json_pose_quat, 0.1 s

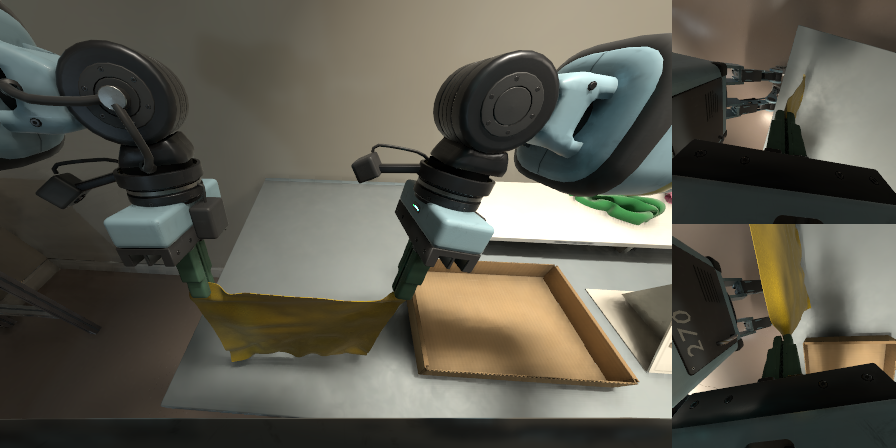R 318 -86 302, -30 20 -93, 95 3 -30, 2. L 320 168 304, -29 0 -96, 96 0 -29, 2. Base. Head 0 46. Camera 165 0 571, 70 0 -72, 0 -100 0
{"right": {"position": [0.318, -0.086, 0.302], "rotation": [0.180, -0.696, -0.694, 0.033], "gripper": 0.002}, "left": {"position": [0.320, 0.168, 0.304], "rotation": [0.106, -0.701, -0.698, 0.103], "gripper": 0.002}, "base": [0.000, 0.000, 0.000], "head": [-0.001, 0.798]}

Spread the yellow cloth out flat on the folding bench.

{"right": {"position": [0.297, -0.085, 0.301], "rotation": [0.198, -0.695, -0.689, 0.051]}, "left": {"position": [0.298, 0.168, 0.302], "rotation": [0.127, -0.697, -0.694, 0.124], "gripper": 0.000}}
